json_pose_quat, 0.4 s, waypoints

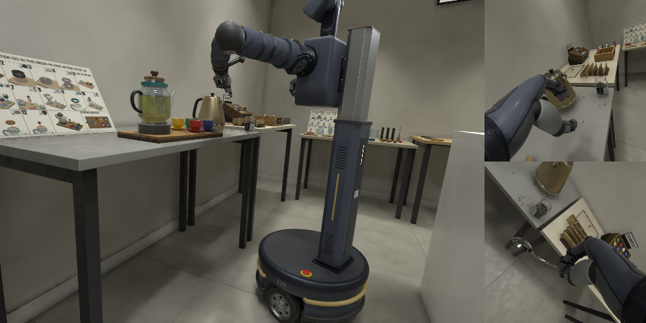R 398 -338 1048, 2 -20 -98, 85 51 -8, 0, tips 14 42 124, 24 52 125, 6 54 126, -10 43 56, -22 42 51. L 441 211 1017, 14 -55 -82, -80 43 -42, 46, tips 15 -16 124, 24 -77 125, 6 -78 126, -10 -40 66, -22 -39 60. Base. Camera -559 1161 931, 67 -72 -19, -72 -69 7
{"right": {"position": [0.398, -0.338, 1.048], "rotation": [0.059, 0.486, 0.868, -0.080], "gripper": 0.000, "thumb": [0.014, 0.042, 0.124], "index": [0.024, 0.052, 0.125], "middle": [0.006, 0.054, 0.126], "ring": [-0.010, 0.043, 0.056], "little": [-0.022, 0.042, 0.051]}, "left": {"position": [0.441, 0.211, 1.017], "rotation": [0.071, 0.450, -0.841, 0.290], "gripper": 0.046, "thumb": [0.015, -0.016, 0.124], "index": [0.024, -0.077, 0.125], "middle": [0.006, -0.078, 0.126], "ring": [-0.010, -0.040, 0.066], "little": [-0.022, -0.039, 0.060]}, "base": [0.000, 0.000, 0.000]}

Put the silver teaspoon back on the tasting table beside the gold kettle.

{"right": {"thumb": [0.015, 0.056, 0.119], "index": [0.021, 0.044, 0.121], "middle": [0.005, 0.047, 0.122], "little": [-0.021, 0.042, 0.051]}, "left": {"position": [0.484, 0.129, 1.048], "rotation": [0.147, 0.453, -0.722, 0.502], "little": [-0.021, -0.039, 0.060]}}
